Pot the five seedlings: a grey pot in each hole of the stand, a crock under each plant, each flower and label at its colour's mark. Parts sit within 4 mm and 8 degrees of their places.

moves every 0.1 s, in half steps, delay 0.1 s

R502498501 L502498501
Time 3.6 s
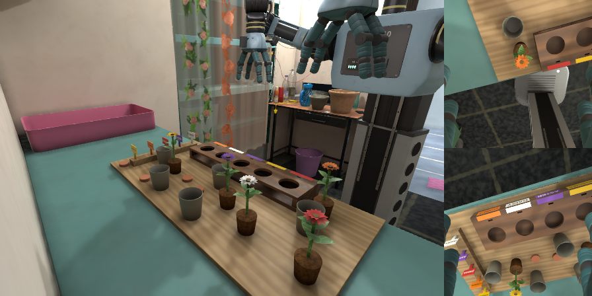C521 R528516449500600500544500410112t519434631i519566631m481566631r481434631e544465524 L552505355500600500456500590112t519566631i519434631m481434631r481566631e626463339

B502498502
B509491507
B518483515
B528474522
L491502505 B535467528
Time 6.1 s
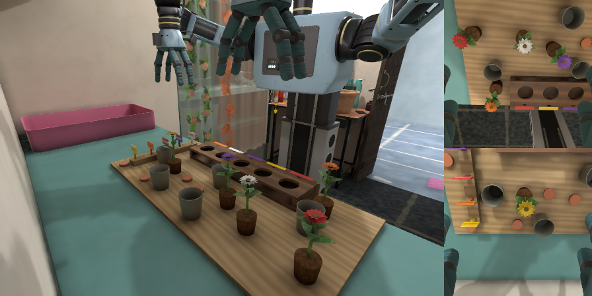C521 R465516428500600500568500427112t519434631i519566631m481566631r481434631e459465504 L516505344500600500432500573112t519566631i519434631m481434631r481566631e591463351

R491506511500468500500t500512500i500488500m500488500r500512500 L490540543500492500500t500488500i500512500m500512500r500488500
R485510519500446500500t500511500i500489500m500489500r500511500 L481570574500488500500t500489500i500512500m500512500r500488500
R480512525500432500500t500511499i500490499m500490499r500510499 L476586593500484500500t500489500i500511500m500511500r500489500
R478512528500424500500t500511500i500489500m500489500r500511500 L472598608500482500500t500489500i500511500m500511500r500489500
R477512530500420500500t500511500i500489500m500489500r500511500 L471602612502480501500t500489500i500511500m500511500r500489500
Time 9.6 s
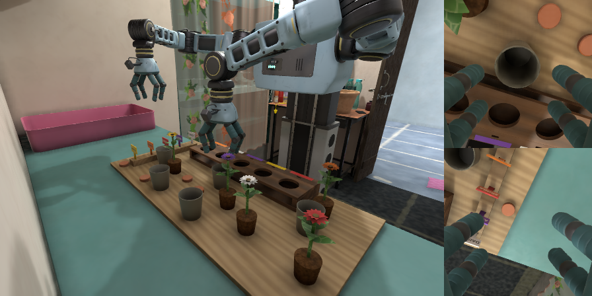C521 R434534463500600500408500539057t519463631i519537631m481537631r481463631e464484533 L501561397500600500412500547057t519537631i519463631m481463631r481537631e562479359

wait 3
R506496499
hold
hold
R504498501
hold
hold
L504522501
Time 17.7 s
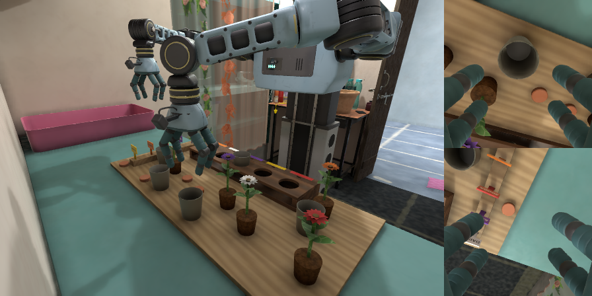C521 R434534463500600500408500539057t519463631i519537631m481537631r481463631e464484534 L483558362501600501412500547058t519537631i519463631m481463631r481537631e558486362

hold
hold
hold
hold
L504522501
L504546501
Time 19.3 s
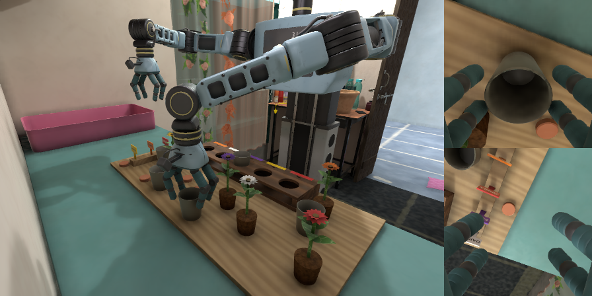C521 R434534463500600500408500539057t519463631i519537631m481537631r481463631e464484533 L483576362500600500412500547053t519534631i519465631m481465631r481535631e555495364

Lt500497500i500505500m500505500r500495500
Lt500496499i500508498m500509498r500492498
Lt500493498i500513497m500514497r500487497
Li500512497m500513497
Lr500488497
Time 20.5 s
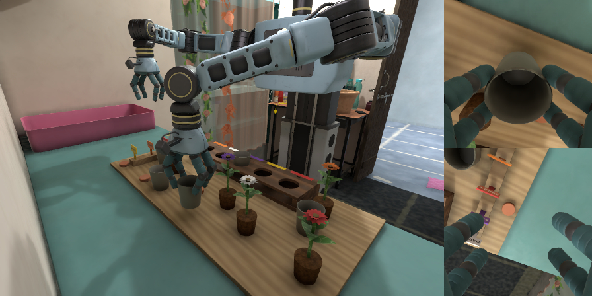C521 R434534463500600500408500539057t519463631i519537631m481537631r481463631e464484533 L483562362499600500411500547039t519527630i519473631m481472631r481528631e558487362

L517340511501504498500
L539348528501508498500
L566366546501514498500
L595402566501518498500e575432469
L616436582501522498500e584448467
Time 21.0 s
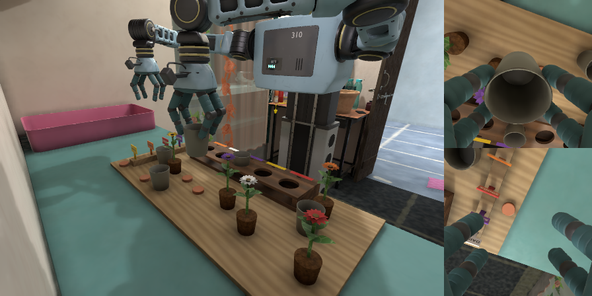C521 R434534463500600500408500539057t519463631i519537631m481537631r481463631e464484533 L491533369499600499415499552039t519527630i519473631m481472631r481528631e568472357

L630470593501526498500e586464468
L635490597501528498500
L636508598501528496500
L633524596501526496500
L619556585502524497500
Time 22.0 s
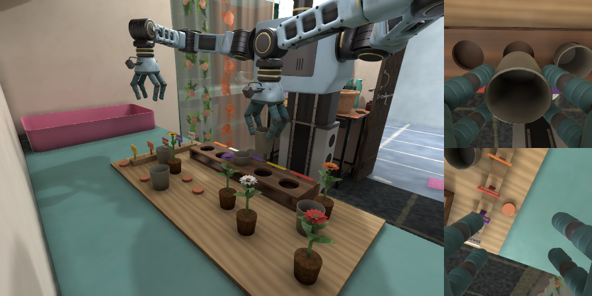C521 R434534463500600500408500539057t519463631i519537631m481537631r481463631e464484533 L531554398500600500433500574038t519527630i519473631m481472631r481528631e584475348

L506560502
L504528501
hold
hold
hold
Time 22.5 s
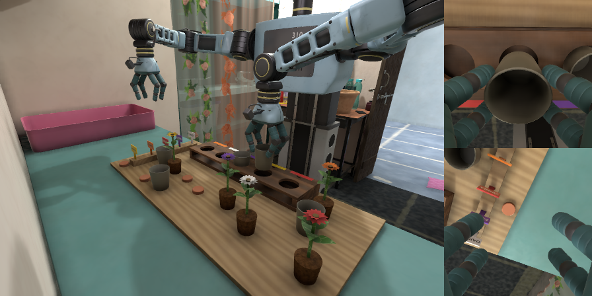C521 R434534463500600500408500539057t519463631i519537631m481537631r481463631e464484533 L532561399500600500433500574038t519527630i519473631m481472631r481528631e583478348

L502524501
L502548501
L503568500
L503566500
L503546500
L503524500
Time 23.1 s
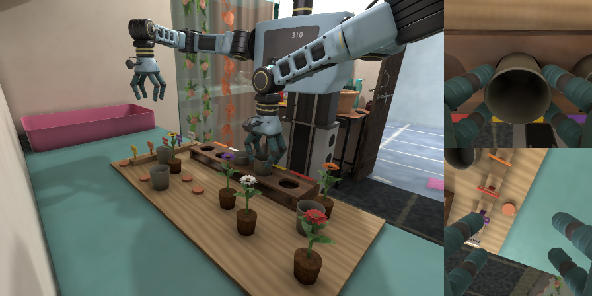C521 R434534463500600500408500539057t519463631i519537631m481537631r481463631e464484533 L532572399500600500433500574038t519527630i519473631m481472631r481528631e579484349

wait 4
Lt500497500i500505499m500506499r500494499
Lt500499500i500499500m500499500r500499500
Lt500502500i500498500m500498500r500502500
Lt500504500i500496500m500496500r500504500
Lt500507500i500494500m500494500r500506500
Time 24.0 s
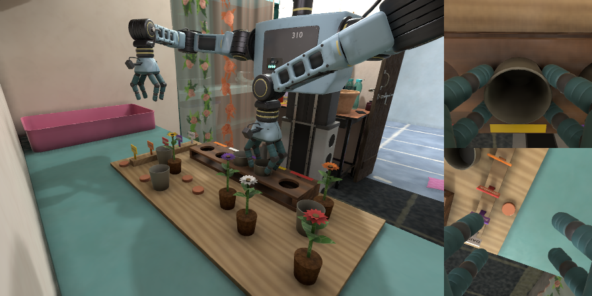C521 R434534463500600500408500539057t519463631i519537631m481537631r481463631e464484533 L532574398500600500433500574042t519529630i519471631m481470631r481530631e579485349

Lt500507500i500493500m500494500r500506500
Lt499504500i500496500m500496500r500504500
hold
L503482500
L503452500
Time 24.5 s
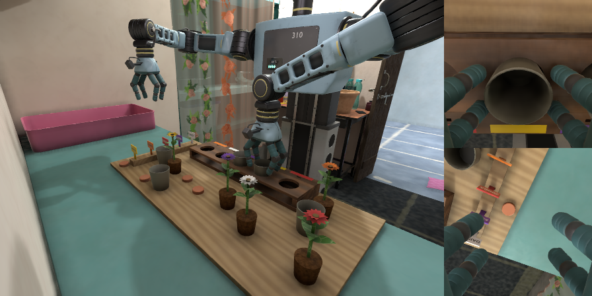C521 R434534463500600500408500539057t519463631i519537631m481537631r481463631e464484533 L532574398500600500433500574054t518535630i519465631m481465631r481535631e579485349

L504416498
L504386495
L515382471500504500500t500502500i500498500m500498500r500502500
L527398432500508500500e591454490
L539428391500512500500
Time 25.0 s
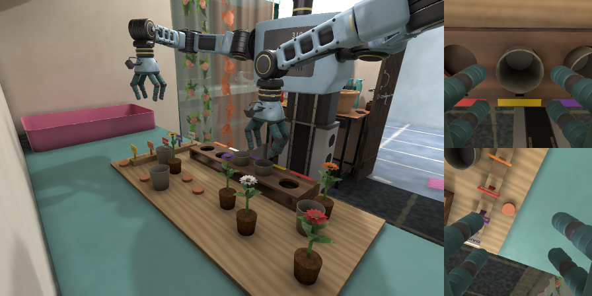C521 R434534463500600500408500539057t519463631i519537631m481537631r481463631e464484533 L533555396499600500434500575055t518536630i519465631m481464631r481536631e590475347

L549458361500514497500
L555482345500516497500
L558496340500516497500
L556516346498516499500
L553538356498514499500
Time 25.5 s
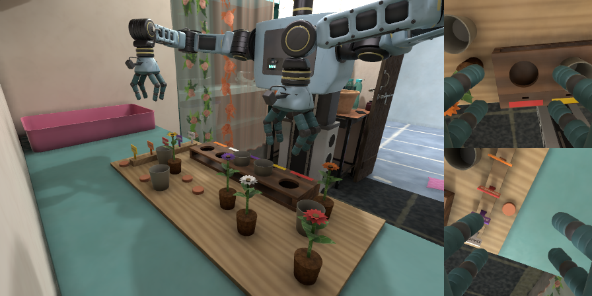C521 R434534463500600500408500539057t519463631i519537631m481537631r481463631e464484533 L542548367499600501442499581058t518537630i519464631m481463631r481537631e617479346

L543560386498512499500
L528572425e516522502
L515564464e494510498
L507540488e494502498
Le496500499
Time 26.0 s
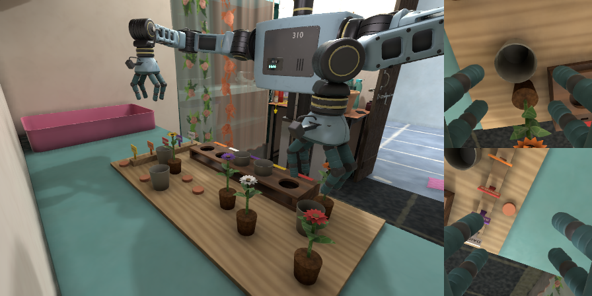C521 R434534463500600500408500539057t519463631i519537631m481537631r481463631e464484533 L549560349500600501447499585058t518537630i519464631m481463631r481537631e622483347

hold
L502500501
hold
L500504500
L502522501
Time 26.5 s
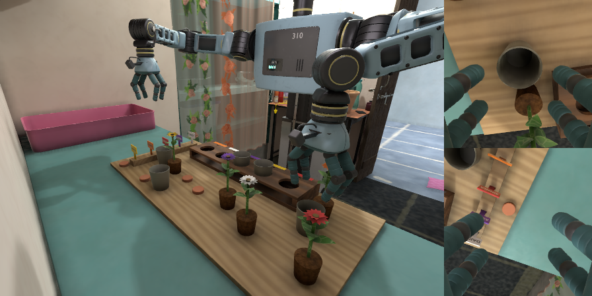C521 R434534463500600500408500539057t519463631i519537631m481537631r481463631e464484533 L549561349500600500447500585058t518537630i519464631m481463631r481537631e622483347

L500544503
L500560503
L500564503497500500500
L502560501
L502552501
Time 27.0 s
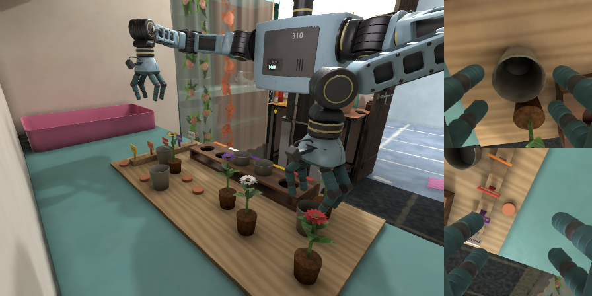C521 R434534463500600500408500539057t519463631i519537631m481537631r481463631e464484533 L549571349500600500447500585058t518537630i519464631m481463631r481537631e619486346

L502534501
hold
hold
Lt500494500i500506500m500506500r500494500
Lt500488500i500512500m500512500r500488500
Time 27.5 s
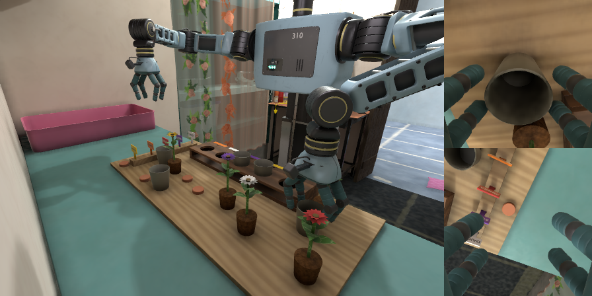C521 R434534463500600500408500539057t519463631i519537631m481537631r481463631e464484533 L549577349500600499447501585057t518537630i519464631m481463631r481537631e617487346

Lt500491500i500508500m500508500r500491500
Lt500497500i500506499m500506499r500494499
Lt500495499i500509498m500511498r500491498
Lt500493498i500513497m500514497r500487497
Li500511498
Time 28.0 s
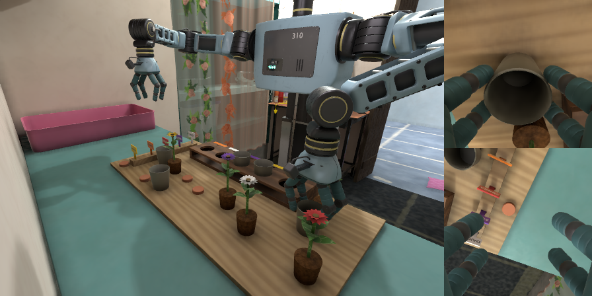C521 R434534463500600500408500539057t519463631i519537631m481537631r481463631e464484533 L549577349500600499447500585040t518529630i519473630m481471631r481529631e617487346

Lt500493499
hold
hold
L503468500
L503434500
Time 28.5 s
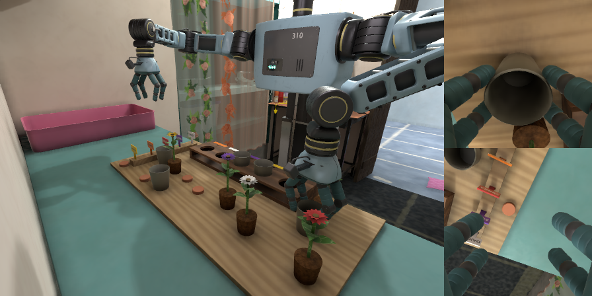C521 R434534463500600500408500539057t519463631i519537631m481537631r481463631e464484533 L549576349500600499447500585039t518528630i519473630m481472631r481528631e618487346

L500388500
L502360501e530466510
L502340504498502499500e524460511
L501340511498506499500e520458510
L499362537501522498500
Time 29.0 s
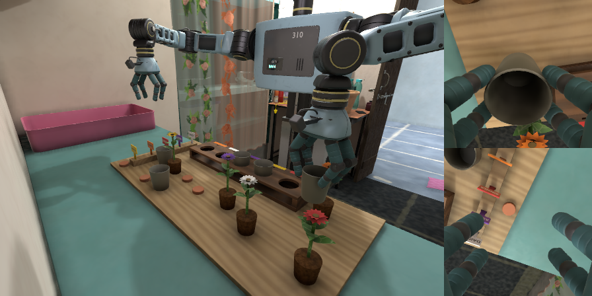C521 R434534463500600500408500539057t519463631i519537631m481537631r481463631e464484533 L549548349499600498448501585039t518528630i519473630m481472631r481528631e625480348

L499394567501540498500
L496438603502560497500
L496476623501572496500
L494520632501578496500
L494558625501574498500e436490488
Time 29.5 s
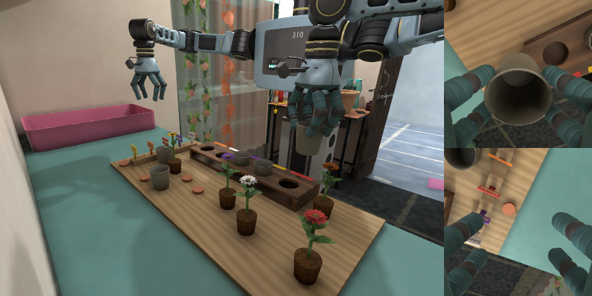C521 R434534463500600500408500539057t519463631i519537631m481537631r481463631e464484533 L547535368500600498485502599039t518528630i519473630m481472631r481528631e621475348

L497600599503560500500e434508487
L499626567503540500500e438524485
L502624537503522500500
L504602518
L504564508
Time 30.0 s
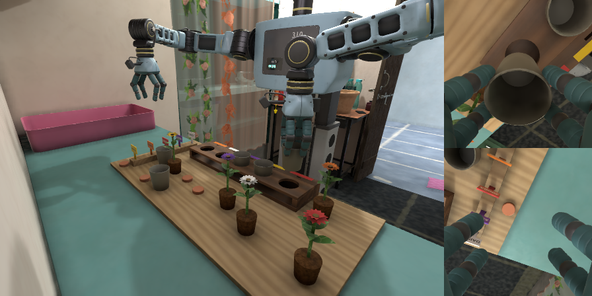C521 R434534463500600500408500539057t519463631i519537631m481537631r481463631e464484533 L546558382501600499513501599039t518528630i519473630m481472631r481528631e609479345

L505532504
hold
L503502500502500501500
L502500501
hold
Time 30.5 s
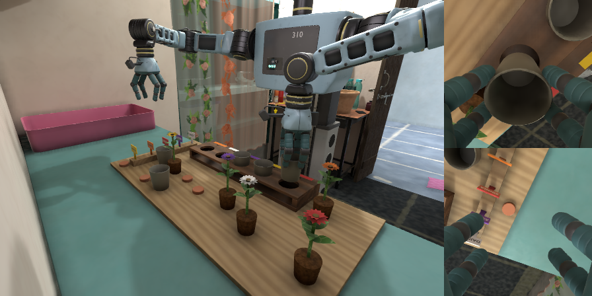C521 R434534463500600500408500539057t519463631i519537631m481537631r481463631e464484533 L547562382500600500514500599039t518528630i519473630m481472631r481528631e608481345

L502512501
L502536501
L502558501
L503568500
L503558500
